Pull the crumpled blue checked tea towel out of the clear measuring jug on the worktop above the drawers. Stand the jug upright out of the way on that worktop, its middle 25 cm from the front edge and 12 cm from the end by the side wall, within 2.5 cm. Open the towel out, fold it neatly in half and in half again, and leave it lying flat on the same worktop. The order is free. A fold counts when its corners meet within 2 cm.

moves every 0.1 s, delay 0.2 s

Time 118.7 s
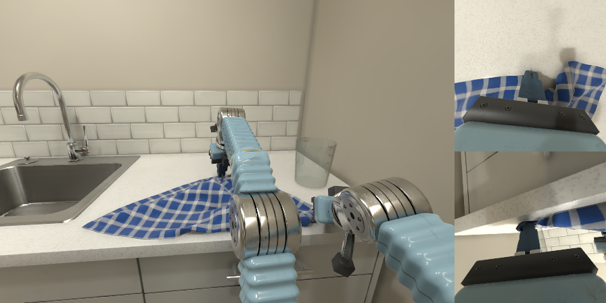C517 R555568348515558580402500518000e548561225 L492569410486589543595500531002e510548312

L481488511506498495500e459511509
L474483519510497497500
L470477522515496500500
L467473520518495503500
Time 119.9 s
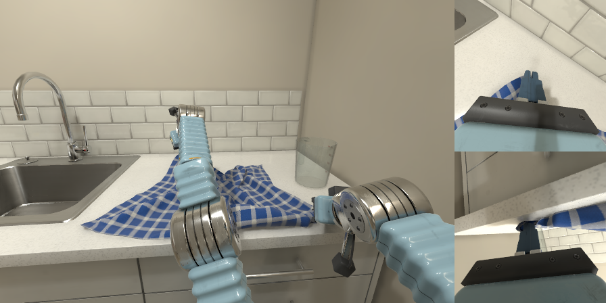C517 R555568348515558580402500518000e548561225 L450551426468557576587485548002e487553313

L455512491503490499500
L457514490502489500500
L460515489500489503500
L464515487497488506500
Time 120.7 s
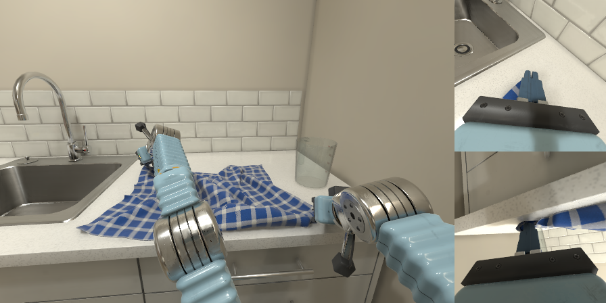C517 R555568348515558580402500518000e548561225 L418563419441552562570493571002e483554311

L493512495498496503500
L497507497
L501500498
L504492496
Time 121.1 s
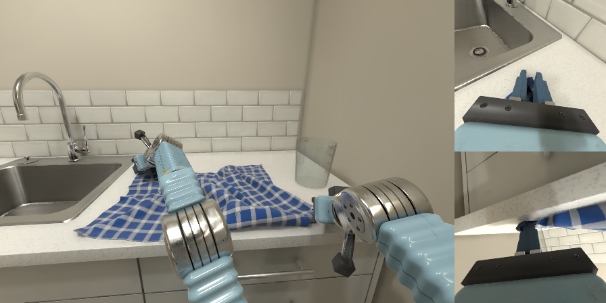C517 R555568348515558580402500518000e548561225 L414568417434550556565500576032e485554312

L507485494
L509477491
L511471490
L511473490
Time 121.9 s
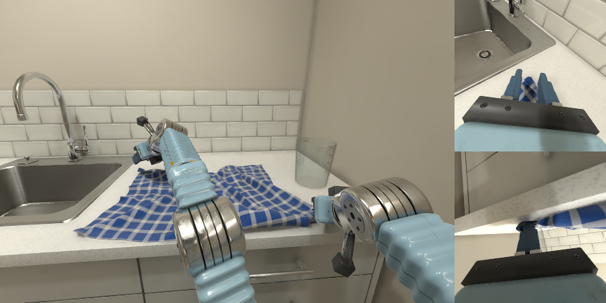C517 R555568348515558580402500518000e548561225 L420555412434550556565500576034e489551310

hold
hold
L505499500499501499500e504500502
L511499501499503497500
L521498502499506493500
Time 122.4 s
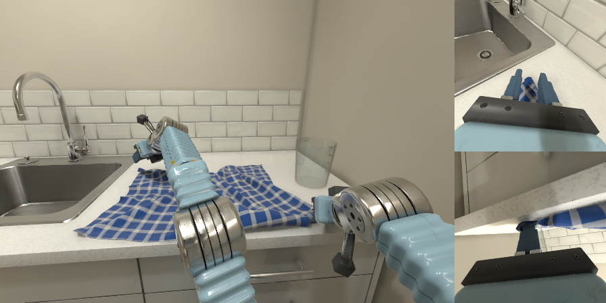C517 R555568348515558580402500518000e548561225 L421555412435551556565500576034e490551310

L528498503498509490500
L535498505497512488500
L539499505497513488506
L542500503496513489500
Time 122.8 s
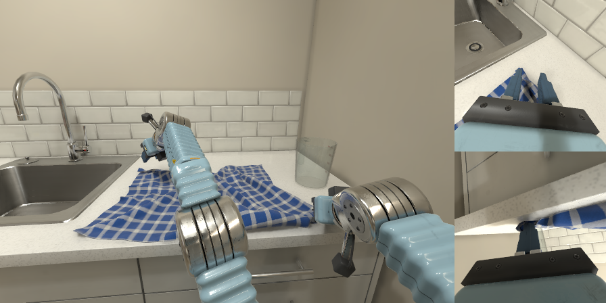C517 R555568348515558580402500518000e548561225 L431554414448560561573493568034e490551310

L544500501494512491500
L547501497492511495500
L550503494490510499500
L550504492489509502500
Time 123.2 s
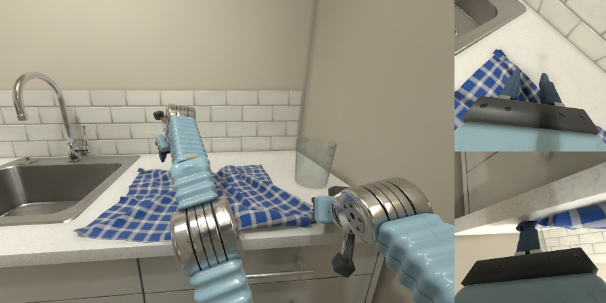C517 R555568348515558580402500518000e548561225 L449555415466570563582489556040e490551310

L545504492490508503500e513496498
L535503493492506502500e505498498
L523502494495504502500e502499499
L511500496497502501500
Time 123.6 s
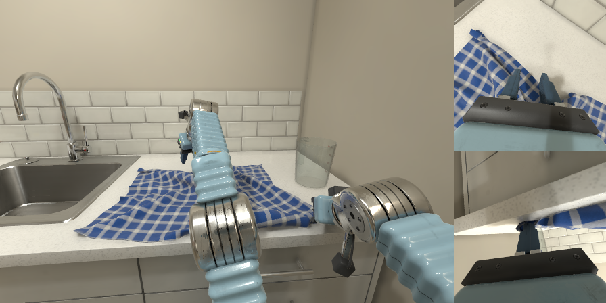C517 R555568348515558580402500518000e548561225 L467557412470576557588499547040e496548309

L504500497
hold
hold
hold
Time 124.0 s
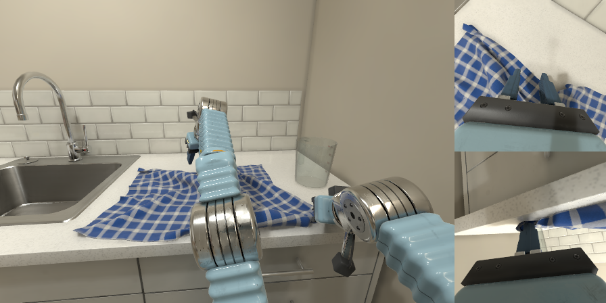C517 R555568348515558580402500518000e548561225 L470557411471578556589501546040e497548309

L501505502499501499496
L502513505497502498500e490505507
L502522507496503498500e487506507
L502526506496502498500
L502521503497501498500
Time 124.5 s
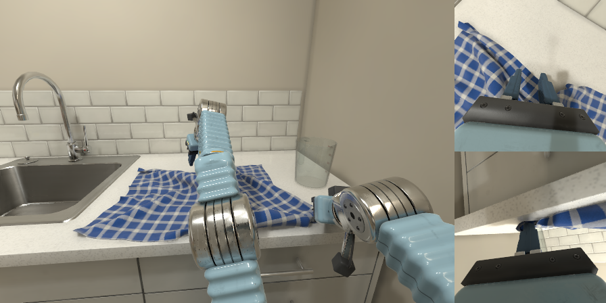C517 R555568348515558580402500518000e548561225 L470561413473580554590501544036e494550310

L501513500
L500505499
hold
L500499499
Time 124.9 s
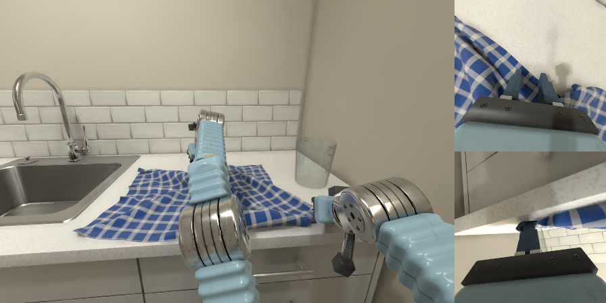C517 R555568348515558580402500518000e548561225 L471569415475582552590500543036e492550310

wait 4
L500500499
L500501500
L499501500
hold
L499501500
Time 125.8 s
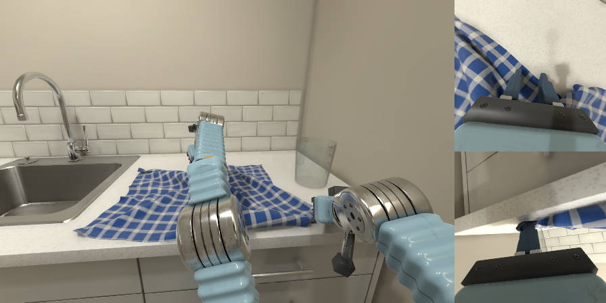C517 R555568348515558581402500518000e548561226 L471569415475582552590500543036e492550310

L499501500500500501490
L499501500500500501490
L500501499500500500490
L499501499499500500490
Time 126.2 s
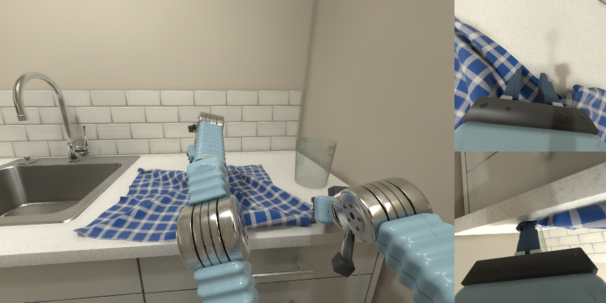C517 R555568348515557581402500518000e548561226 L471569415475582552590500543027e492550310

L499502499499500500490
L499502499500500500491
L499501499500500500492
L499501499500500500495
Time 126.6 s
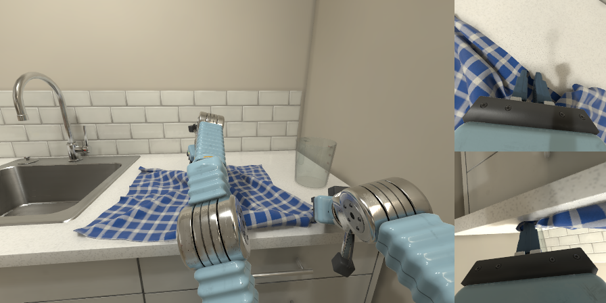C517 R555568348515557581402500518000e548561226 L470569415475582552590500543007e492550310

L500502500
hold
L500502499
L500502499499500500500
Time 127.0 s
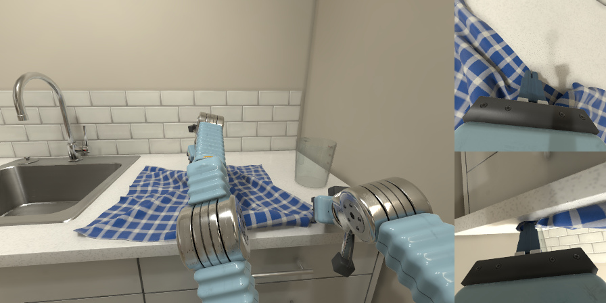C517 R555568348515557581402500518000e548561226 L471569415475581553590500543002e492550310

hold
hold
L499499501500501498500
L498498505502501497500
L495496514506501498500
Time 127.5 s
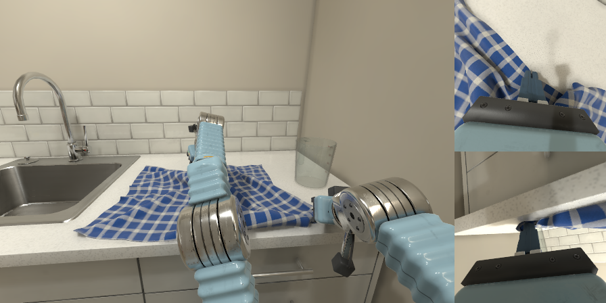C517 R555568348515557581402500518000e548561226 L471569415475582552591500543002e492551311

L492493522510501501500
L489493529513500506500
L487494533515498509500
L488496535516497511500
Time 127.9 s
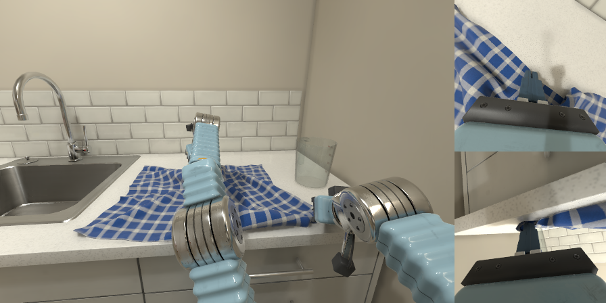C517 R555568348515558580402500518000e548561225 L468568422477577560591495541002e489553313

L489497531515498511530
L492500523512499508500
L494501514508499505500
L497501506
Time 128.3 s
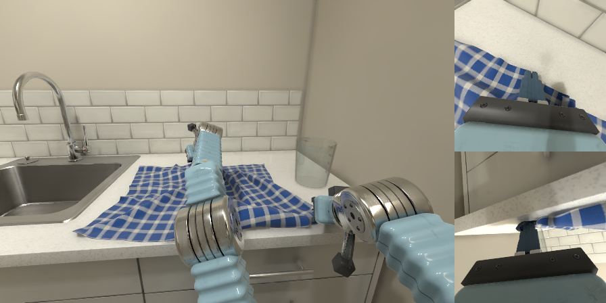C517 R555568348515558580402500518000e548561225 L464567435466560572590500543013e490554316

L500498500502500501500
L502490494
L505482490
L510475486500501500500
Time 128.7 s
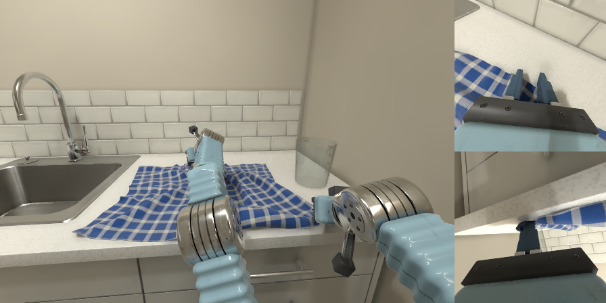C517 R555568348515558580402500518000e548561225 L463568437463555575590500544032e491553315

L516472484499502499500
L529475485497505496500
L542481488494508494500
L553489490492512492500
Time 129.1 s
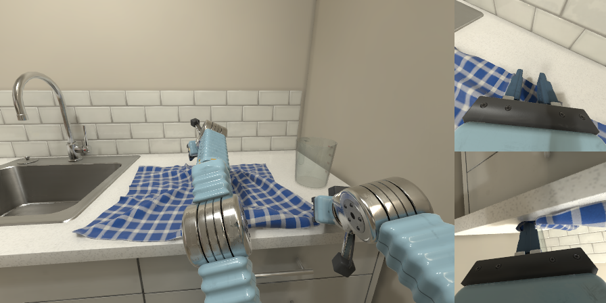C517 R555568348515558580402500518000e548561225 L468558432465556575591500542032e495551312

L560494492492514491506
L562497494493514493500
L563499496494513497500
L562501497497512501500e519498504
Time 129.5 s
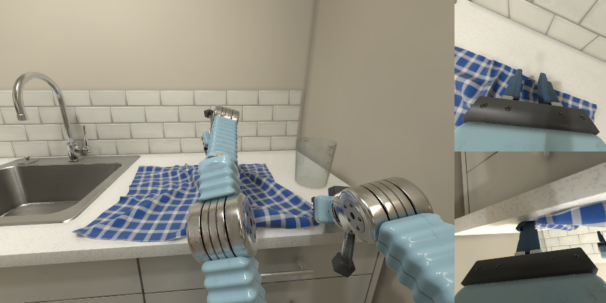C517 R555568348515558580402500518000e548561225 L489554429484566573596493527038e497551315

L561502499499511503500e521496501
L557503500501509504500e519497501
L553503501501508504500e515500503
L541502500501507503500
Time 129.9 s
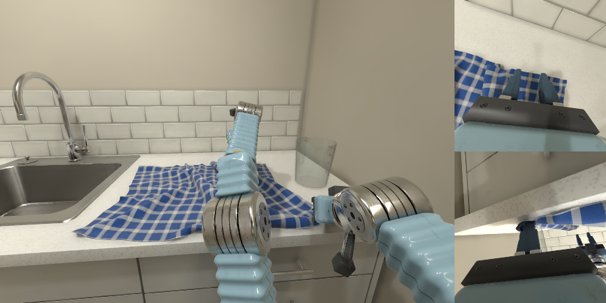C517 R555568348515558580402500518000e548561225 L514555429494569572599496512038e504550316

L528500500501505502500
L513499500
L504499499
hold
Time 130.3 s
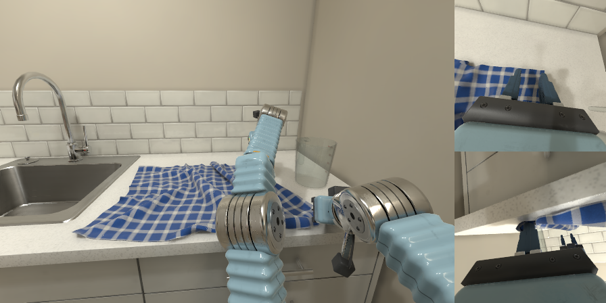C517 R555568348515558580402500518000e548561225 L529556429497568574600500504038e508551317

hold
hold
hold
L499497499
L499495498501500500500
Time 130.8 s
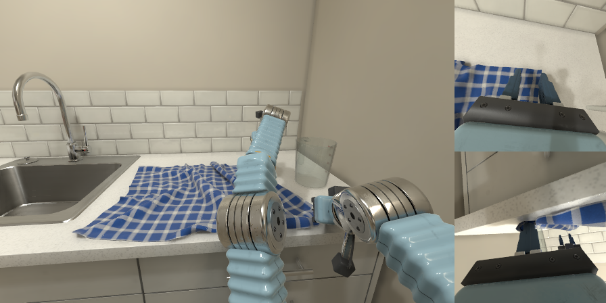C517 R555568348514558580402500518000e548561225 L529557429497568574600500504038e508551317

L498493497
L498492496502501500500
L498490496502501499500
L498489495503500499500
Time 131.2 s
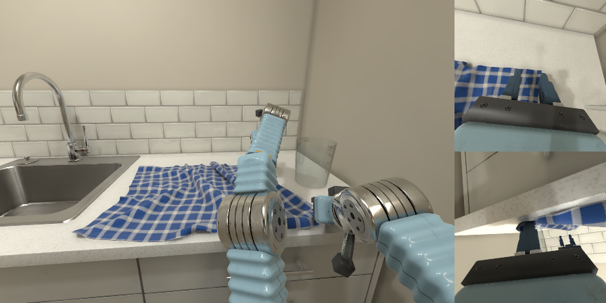C517 R555568348514558580402500518000e548561225 L529555428498566575600500503038e508550316

L500489495503500500500
L502490496503501500500e504497494
L503492497502501500500e506497495
L504493498502501500500e508497495
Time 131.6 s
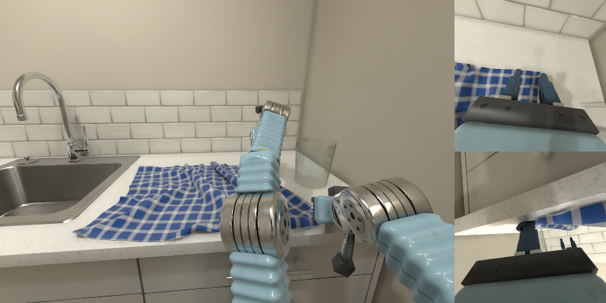C517 R555568348514558580402500518000e548561225 L529551427499564577600499502038e509549313

L506496500502501501500e509498496
L505499502502501501500e509499498
L505502503501501501500e510500499
L505505504
